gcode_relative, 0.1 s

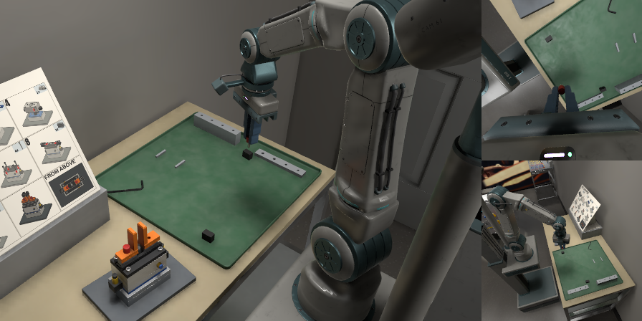R 384 -156 249, 0 0 -100, 91 -42 0, 12. Base. Camera -101 662 922, 41 -67 -62, -81 -58 8

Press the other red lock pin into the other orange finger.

G91 G1 X4.3 Y29.6 Z0.1 A0.0 B0.1 C1.5 S0.1
